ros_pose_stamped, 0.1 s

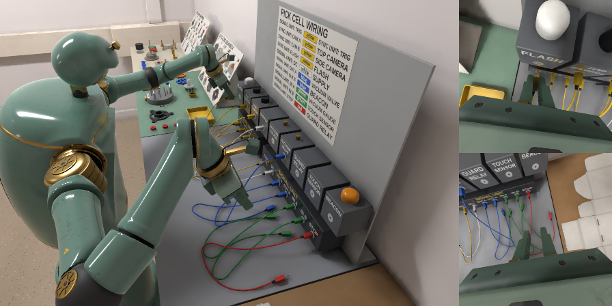R 455 -379 257, 50 0 -87, 0 -100 0, 22. L 630 308 176, 50 0 -87, 0 -100 0, 12. Camera 281 -844 742, 23 78 -58, 96 -29 0
right_pose: {position: {x: 0.4545, y: -0.3786, z: 0.2567}, orientation: {x: 0.966, y: 0.000, z: 0.257, w: 0.000}}
right_gripper: {position: 0.0217}
left_pose: {position: {x: 0.6295, y: 0.3077, z: 0.1764}, orientation: {x: -0.966, y: 0.001, z: -0.257, w: 0.000}}
left_gripper: {position: 0.0117}

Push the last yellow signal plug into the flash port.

right_pose: {position: {x: 0.4546, y: -0.3787, z: 0.2565}, orientation: {x: 0.966, y: 0.000, z: 0.257, w: 0.000}}
left_pose: {position: {x: 0.6440, y: 0.3086, z: 0.1770}, orientation: {x: -0.966, y: 0.001, z: -0.257, w: 0.000}}
left_gripper: {position: 0.0000}
